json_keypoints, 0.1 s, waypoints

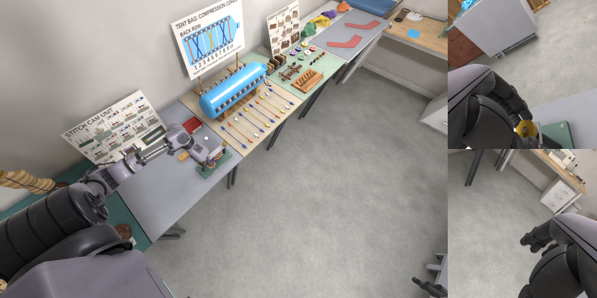R 455 -425 328, 0 0 -100, 100 0 0, 96, tips 15 -12 123, 26 105 124, 5 106 125, -16 106 122, -40 102 103. L 361 366 127, 0 0 -100, -32 95 0, 18, tips 15 -29 124, 22 -62 125, 5 -62 125, -12 -43 56, -28 -40 51. Base. Head 45 62. Camera 205 46 916, 33 33 -88, 71 -71 0
{"right": {"points": [454.6, -424.7, 448.4, 396.6, -424.8, 328.4, 512.6, -424.8, 328.4], "thumb": [15.0, -12.0, 123.1], "index": [25.9, 105.4, 124.4], "middle": [5.0, 106.2, 125.3], "ring": [-16.1, 106.2, 121.7], "little": [-39.7, 102.0, 103.2]}, "left": {"points": [360.9, 365.4, 247.1, 354.4, 383.7, 127.2, 366.7, 347.7, 127.1], "thumb": [14.9, -28.8, 124.0], "index": [21.7, -61.5, 125.3], "middle": [5.0, -62.1, 125.2], "ring": [-11.7, -42.5, 55.8], "little": [-27.7, -40.1, 50.8]}, "base": [0.0, 0.0, 0.000], "head": [0.786, 1.083]}

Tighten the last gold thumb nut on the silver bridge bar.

{"right": {"points": [454.6, -424.9, 448.0, 396.5, -424.9, 328.0, 512.5, -424.9, 328.0]}, "left": {"points": [362.4, 365.4, 248.0, 363.3, 377.4, 128.1, 359.6, 354.5, 128.0], "thumb": [14.9, -45.7, 119.0], "index": [20.9, -52.7, 122.5], "middle": [5.0, -52.8, 121.3], "ring": [-11.6, -42.6, 55.7], "little": [-27.3, -39.4, 51.4]}, "base": [-0.1, -0.1, 0.001], "head": [0.788, 1.080]}
